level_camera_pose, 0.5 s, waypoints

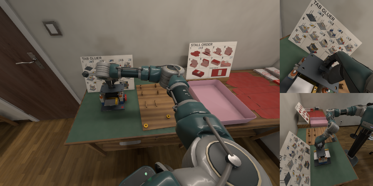R -200 453 486, -1 100 0, -9 0 100, 11, tips 15 33 124, 24 59 125, 7 60 125, -10 43 56, -22 42 51. Base. Head -30 47. Camera 618, 0 73 68, 100 0 0
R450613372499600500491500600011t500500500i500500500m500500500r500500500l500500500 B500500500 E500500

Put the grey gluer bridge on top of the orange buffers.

R447614368499600503492497600000t501512497i499491497m499493497
